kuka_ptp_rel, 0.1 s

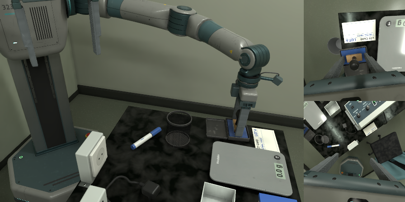R joints 106 5 -74 66 -82 112 -115, 649 24 368, 0 0 -100, 0 -100 0, 128. L joints 81 44 -84 45 -95 85 -129, 734 548 29, 0 0 -100, 78 -63 0, 80. Torso joints 599. Camera 1209 -76 584, -73 42 -53, 49 87 1

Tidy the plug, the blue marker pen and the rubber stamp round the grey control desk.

L: PTP_REL {A1 0.33, A2 0.12, A3 0.01, A4 0.24, A5 -0.01, A6 0.36, A7 0.12}
